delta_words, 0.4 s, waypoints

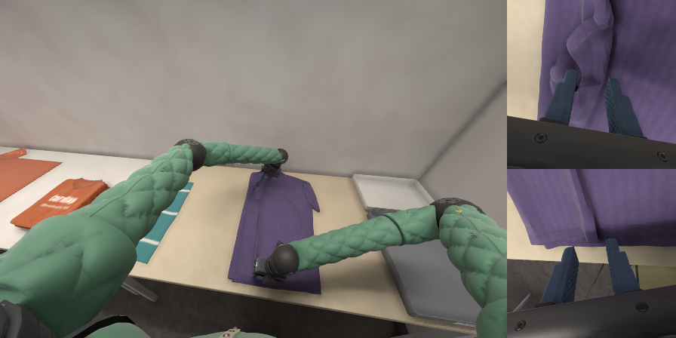R 21 762 226, -38 92 6, 92 38 -12, 30. L 67 755 760, -38 92 6, 91 38 -13, 30. Base. Camera 823, 0 66 75, 100 0 0

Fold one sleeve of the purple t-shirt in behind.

R right 20 up 15 away 10 tipright 1 L up 20 near 5 tipnear 1 tipright 5 open 1 B500500500
